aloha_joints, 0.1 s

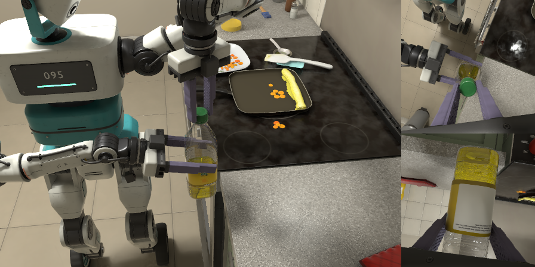R joints 63 -11 -80 85 60 -24 1, 332 385 151, 0 98 -22, -100 0 0, 76. L joints -4 121 35 105 -51 106 -118, 331 364 297, 1 -1 -100, -50 87 -1, 35. Torso joints 381. Camera 1008 300 839, -74 7 -67, 10 99 -1
[-0.074, 2.107, 0.603, 1.839, -0.891, 1.842, -2.067, 0.28, 1.092, -0.190, -1.404, 1.485, 1.046, -0.415, 0.019, 0.59, 0.381]

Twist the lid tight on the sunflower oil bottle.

[-0.070, 2.107, 0.603, 1.844, -0.890, 1.839, -2.057, 0.20, 1.089, -0.190, -1.400, 1.489, 1.031, -0.421, 0.028, 0.52, 0.381]
